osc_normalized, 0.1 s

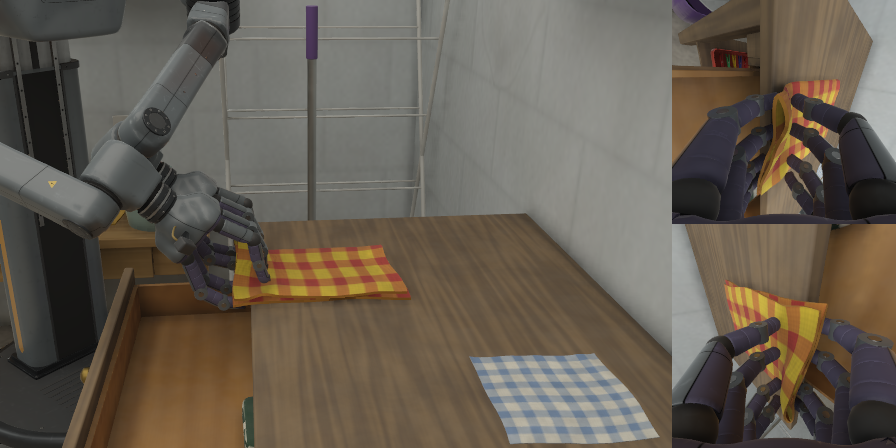R 739 -136 808, 47 56 -68, -45 -52 -73, 37, tips 22 -13 176, 22 43 176, -22 34 176, -22 -15 176. L 657 -66 807, 47 56 -68, 44 52 73, 10, tips 22 17 176, 22 -12 176, -22 -12 176, -22 15 176. Camera 1467 -866 1314, -57 73 -38, 79 62 1

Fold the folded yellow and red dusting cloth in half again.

[-0.009, 0.000, -0.007, 0.000, 0.000, 0.000, 0.56, 0.000, 0.014, 0.000, 0.000, 0.000, 0.000, 0.000, 0.000, 0.000, 0.000, 0.009, 0.000, -0.007, -0.005, -0.006, 0.000, 0.000, 0.000, 0.97, 0.000, -0.008, 0.000, 0.000, 0.013, 0.002, 0.000, 0.014, 0.003, 0.000, -0.008, 0.000]
